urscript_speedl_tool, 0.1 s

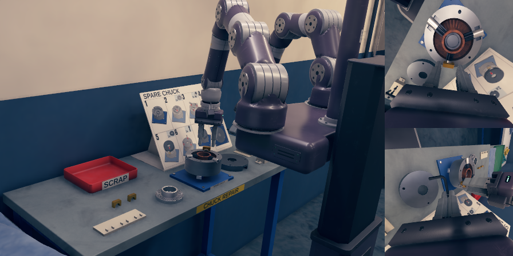R 194 473 1482, -47 71 -53, -47 -71 -53, 5. L 89 498 1404, 0 100 0, -98 0 20, 37. Base. Camera 616, 2 30 95, 100 -7 0

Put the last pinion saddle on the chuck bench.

speedl(in_tool([0.000, 0.000, 0.000, 0.00, 0.00, 0.00]), a=5) # right
rq_move(255) # right
speedl(in_tool([0.002, 0.001, 0.018, 0.00, 0.00, 0.00]), a=5) # left
rq_move(154) # left
set_base([0.000, 0.000, 0.00])
